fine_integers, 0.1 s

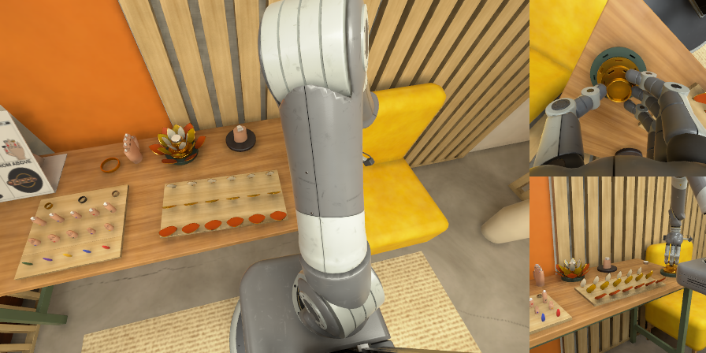R 442 -168 88, 0 1 -100, -58 81 0, 40, tips 0 -31 175, 30 21 176, 0 32 178, -30 23 176. Base. Head -10 56. Camera 10 144 771, 55 -10 -83, -17 -98 0
44240,-16761,8839,-9609,29867,69,3963,0,-3060,17541,3034,2078,17615,0,3233,17832,-3034,2315,17647,0,0,0,-1746,9758

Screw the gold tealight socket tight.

44181,-16692,8874,-9745,29833,52,4378,0,-3356,17553,3034,2328,17615,0,3506,17845,-3034,2565,17647,-2,-3,3,-1767,9759
